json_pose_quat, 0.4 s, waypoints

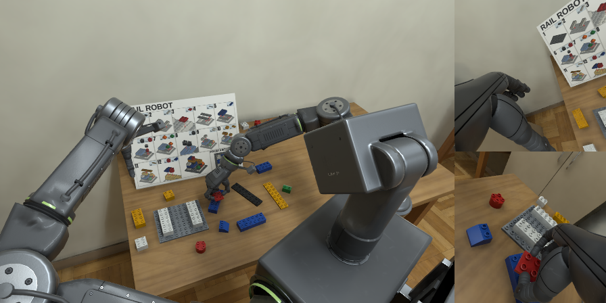R 481 -81 53, -10 1 -100, 20 98 -1, 17, tips 14 19 91, 14 58 92, 5 38 53, -9 36 47, -18 35 43. L 540 177 316, 0 0 -100, -100 0 0, 81, tips 13 10 103, 18 -89 104, 3 -90 105, -11 -90 102, -24 -88 86. Base. Camera 0 328 789, 56 -52 -64, -65 -76 4
{"right": {"position": [0.481, -0.081, 0.053], "rotation": [0.049, -0.101, -0.994, 0.000], "gripper": 0.017, "thumb": [0.014, 0.019, 0.091], "index": [0.014, 0.058, 0.092], "middle": [0.005, 0.038, 0.053], "ring": [-0.009, 0.036, 0.047], "little": [-0.018, 0.035, 0.043]}, "left": {"position": [0.540, 0.177, 0.316], "rotation": [0.001, 0.707, -0.707, -0.001], "gripper": 0.081, "thumb": [0.013, 0.010, 0.103], "index": [0.018, -0.089, 0.104], "middle": [0.003, -0.090, 0.105], "ring": [-0.011, -0.090, 0.102], "little": [-0.024, -0.088, 0.086]}, "base": [0.000, 0.000, 0.000]}

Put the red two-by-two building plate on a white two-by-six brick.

{"right": {"position": [0.495, -0.002, 0.056], "rotation": [0.059, -0.144, -0.988, -0.004], "gripper": 0.001, "thumb": [0.014, 0.026, 0.088], "index": [0.016, 0.048, 0.088]}}
